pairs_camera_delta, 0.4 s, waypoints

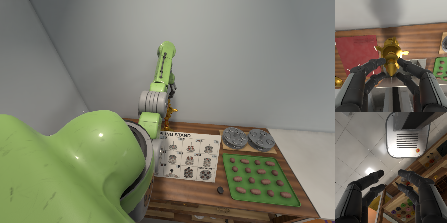R 237 705 479, 0 74 67, -64 -51 57, 29, tips 18 -23 147, 18 23 146, -18 23 146, -18 -23 147. L -8 -102 802, 0 74 67, 98 13 -14, 24, tips 19 20 147, 18 -20 147, -18 -20 147, -18 20 147. Base. Head 50 42. Camera 1652, 0 -74 -67

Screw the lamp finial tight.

R: position x=+0 y=+0 z=+0 rotation rx=+0.1 ry=+0.0 rz=+0.0 thumb thumb_x=+0 thumb_y=+0 thumb_z=+0 index index_x=+0 index_y=+0 index_z=+0 middle middle_x=+0 middle_y=+0 middle_z=+0 ring ring_x=+0 ring_y=+0 ring_z=+0 | L: position x=+0 y=+1 z=+0 rotation rx=+0.0 ry=+0.2 rz=+0.2 grip=-11 thumb thumb_x=+0 thumb_y=-5 thumb_z=+0 index index_x=+0 index_y=+6 index_z=+0 middle middle_x=+0 middle_y=+5 middle_z=+0 ring ring_x=+0 ring_y=-6 ring_z=+0 | base forward=-1 left=+0 turn_left=+0.0
